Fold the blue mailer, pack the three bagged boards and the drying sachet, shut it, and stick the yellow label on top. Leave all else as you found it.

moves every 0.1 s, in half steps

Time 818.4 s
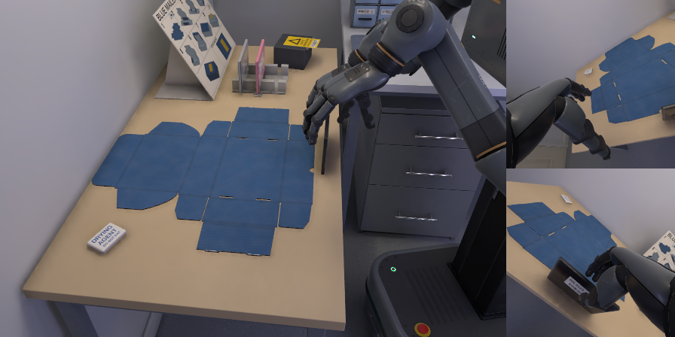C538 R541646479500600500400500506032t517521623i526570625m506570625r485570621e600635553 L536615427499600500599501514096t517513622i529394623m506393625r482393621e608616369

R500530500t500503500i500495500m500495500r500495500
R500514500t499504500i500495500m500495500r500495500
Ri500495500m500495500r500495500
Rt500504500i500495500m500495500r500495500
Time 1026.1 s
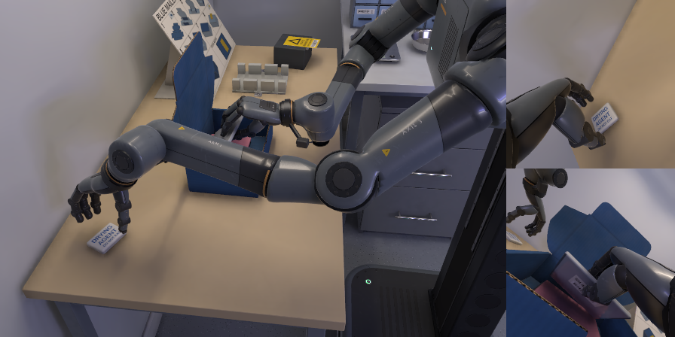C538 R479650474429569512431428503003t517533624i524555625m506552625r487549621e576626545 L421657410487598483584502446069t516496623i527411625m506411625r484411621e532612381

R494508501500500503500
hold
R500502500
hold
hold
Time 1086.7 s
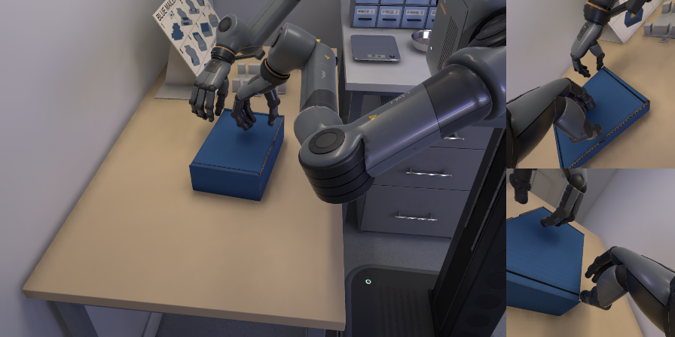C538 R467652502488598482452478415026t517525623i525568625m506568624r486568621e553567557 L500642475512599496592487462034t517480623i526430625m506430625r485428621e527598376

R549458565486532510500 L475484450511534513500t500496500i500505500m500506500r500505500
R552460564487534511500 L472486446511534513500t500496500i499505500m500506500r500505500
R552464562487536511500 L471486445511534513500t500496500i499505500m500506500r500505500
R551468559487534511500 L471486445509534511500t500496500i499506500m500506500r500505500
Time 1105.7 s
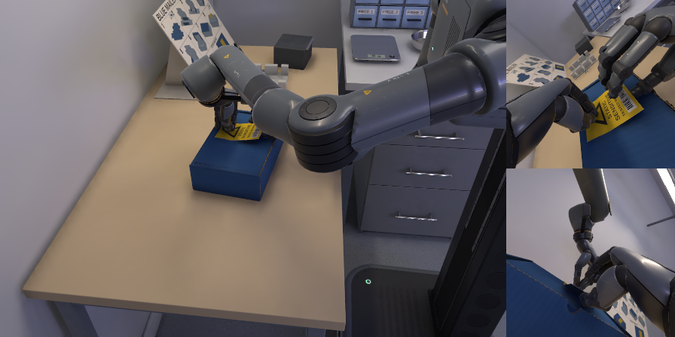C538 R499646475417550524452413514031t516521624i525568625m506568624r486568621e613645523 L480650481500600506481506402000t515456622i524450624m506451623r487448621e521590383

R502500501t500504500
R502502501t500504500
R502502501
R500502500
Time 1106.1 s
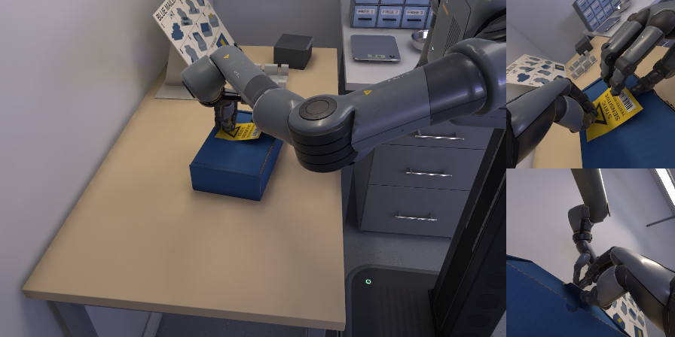C538 R500646474417550524452413514027t517525624i525568625m506568624r486568621e614644524 L480650481500600506481506402000t515456622i524450624m506451623r487448621e521590383

R499502502
hold
hold
hold
hold
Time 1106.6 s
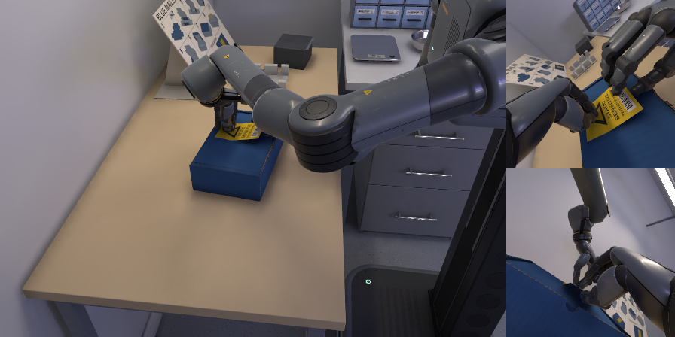C538 R500646474417550524452413514026t517525624i525568625m506568624r486568621e614644524 L480650481500600506481506402000t515456622i524450624m506451623r487448621e521590383

hold
R493502503
R492504504
R493504503
hold
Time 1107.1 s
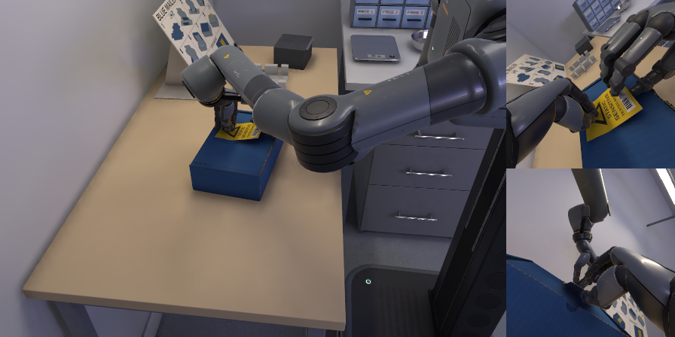C538 R500646474417550524452413514026t517525624i525568625m506568624r486568621e614644524 L480650481500600506481506402000t515456622i524450624m506451623r487448621e521590383

hold
hold
R504500501 L501514498
R513496499 L503504495
R523492499500500497500 L521498491
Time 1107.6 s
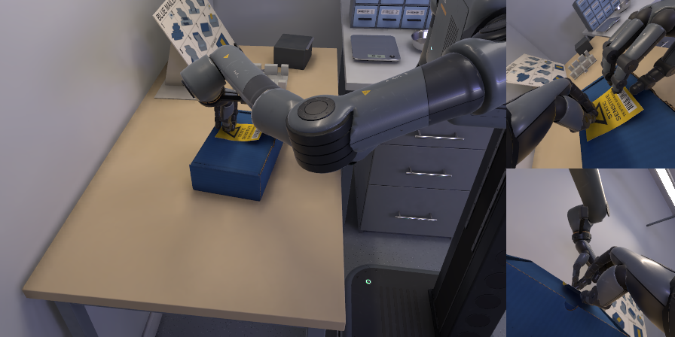C538 R501645474417550524452414514026t517525624i525568625m506568624r486568621e615644524 L480650481501600505480505402000t515455621i524449624m506450623r487448621e521590383

R532488501497500493500 L539492486500500497500
R534482517496500485500 L540498485
R530480537493500475500 L533510489
R522480555491498469500 L518518496
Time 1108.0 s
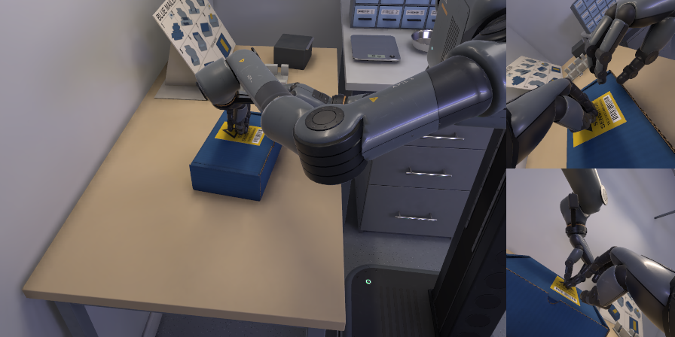C538 R508642480425563521440422517026t517525624i525568625m506568624r486568621e624643524 L488650478501600505481506402000t515455621i524449624m506450623r487448621e523590376

R514480567491496464500 L504516501
R502478576493492465500e525488520 L500514500
R491478585494488467500e504488540 L501510498
R485480590494486467500e484488553 L511500495
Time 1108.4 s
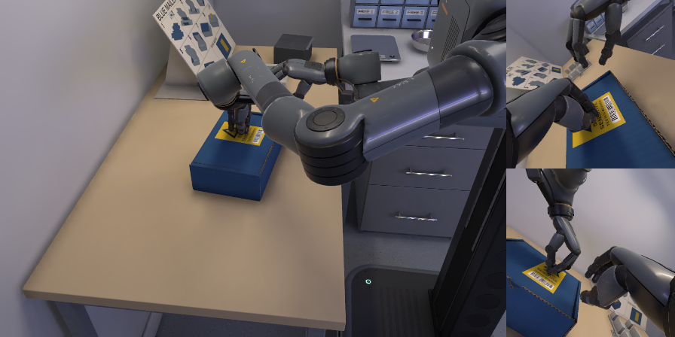C538 R509638497443581513420441516026t517525624i525568625m506568624r486568621e630641529 L489650478501600506481506402000t515455621i524450624m506450623r487448621e524590376

R486482588494486467500e472484563 L523490492
R488480585494486467500e463476572 L537490490m500508496
R489480581494486467500e460470572 L543498489
R492484566495488472500e465472559 L530512492
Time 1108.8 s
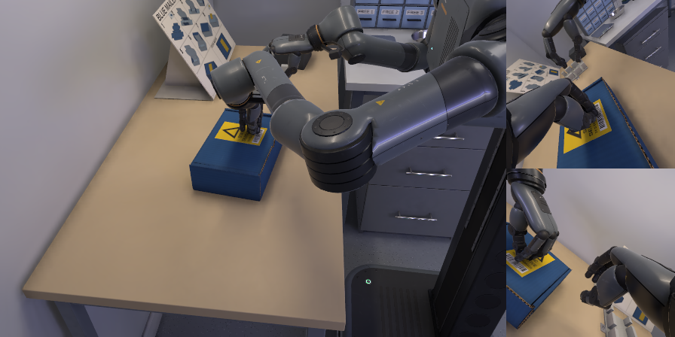C538 R507634515463593504407463509026t517525624i525568625m506568624r485568621e622636544 L496650476502600505481505402000t515455621i524449624m506450624r487448621e525589371

R493490547497492480500 L512520497
R494494525 L502518497
L501516498
hold
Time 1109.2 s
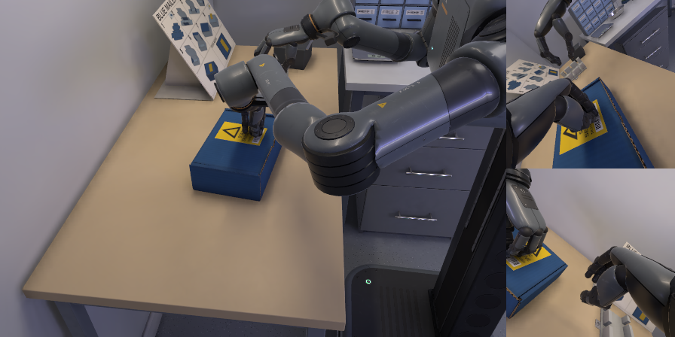C538 R506633519469595502405469507026t517525624i525568625m506568624r485568621e619633550 L497651476501600506481506402000t515455621i524450624m506450623r487448621e526590370

hold
hold
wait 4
R500500500
hold
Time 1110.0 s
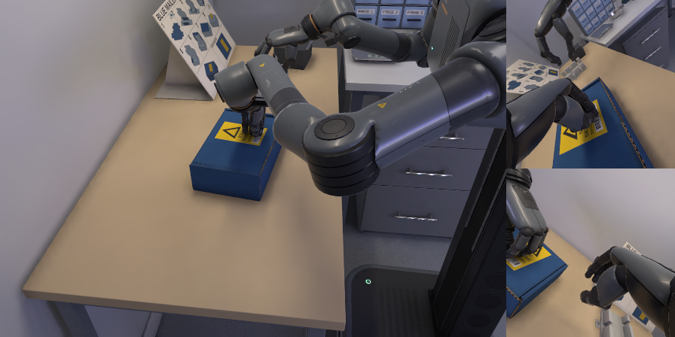C538 R507633519469595502405469507026t517525624i525568625m506568624r485568621e619633549 L497651476501600506481506402000t515455621i524450624m506450623r487448621e526590370

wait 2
L501504498t505478489i499515493m500505497r500498500
L501492496t503495497i500500499m500495500r499491500
L497474483500494500500t502515502i501487501m500484501r499487500e504480481
L494460464502484501500t501522502i502483500m500486501r499484500e513466458
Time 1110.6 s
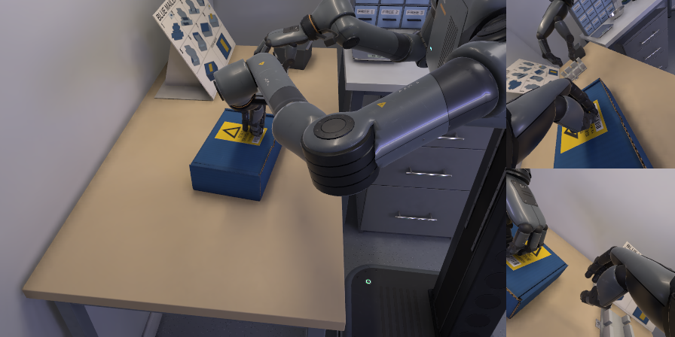C538 R506633520469595502405469507026t517525624i525568625m506568624r485568621e619633550 L497648474502600505482506402000t516457621i524445624m506444623r486441621e526588368

L490460439506474502500i501487500m500486501
L487466419509468501500i501491500m500492500
L485468411507464500500m500495500
L486470409507462500500r500499500
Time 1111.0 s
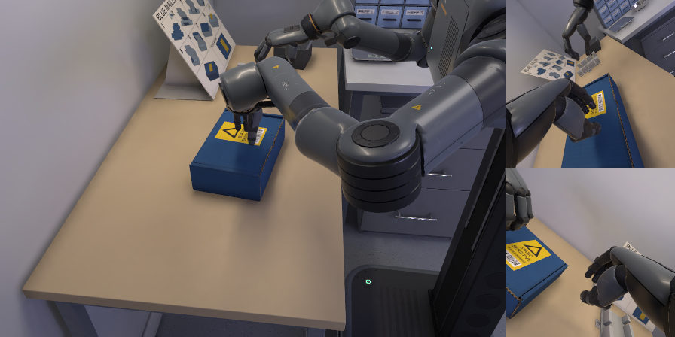C538 R506633519469595502405469507026t517525624i525568625m506568624r485568621e619633550 L494641461499600510501510401029t517476623i526431625m506431624r485430621e536581352

L485470411509462501500
L485470411509464501500
L485470411507464500500
L486472413506464502500
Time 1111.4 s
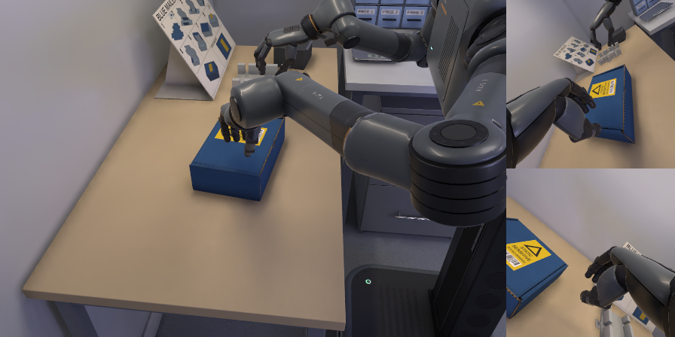C538 R506633519469595502405469507026t517525624i525568625m506568624r485568621e619633550 L491634441494599516529517406031t517477623i526430625m506429624r485429621e552571338

L489478430504472501500
R500500500 L492484453504480501500
L495492477
L499498492500496500500
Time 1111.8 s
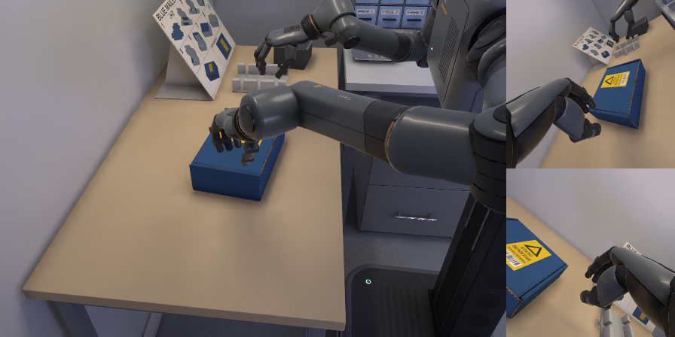C538 R506633519469595502405469507026t517525624i525568625m506568624r485568621e619633549 L489630428490598518547520414031t517477623i526430625m506429624r485429621e561563333

hold
hold
hold
hold
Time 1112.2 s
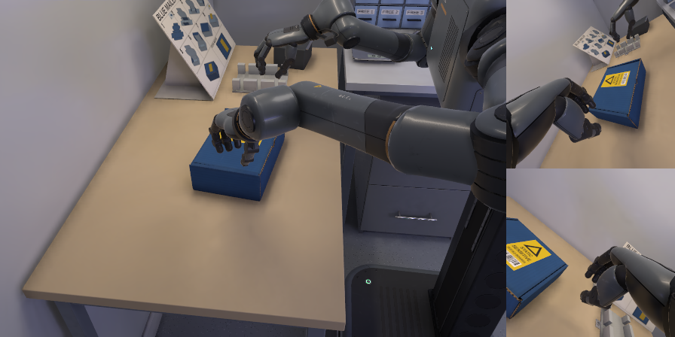C538 R506633519469595502405469507026t517525624i525568625m506568624r485568621e619633549 L489630428490598518547520414031t517477623i526430625m506429624r485429621e561563333

hold
hold
hold
hold
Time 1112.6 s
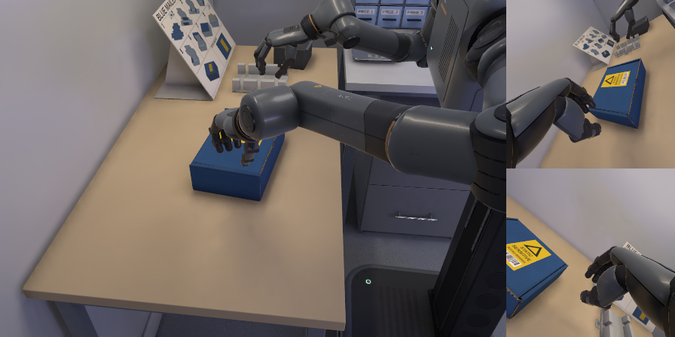C538 R506633519469595502405469507026t517525624i525568625m506568624r485568621e619633549 L489630428490598518547520414031t517477623i526430625m506429624r485429621e561563333

hold
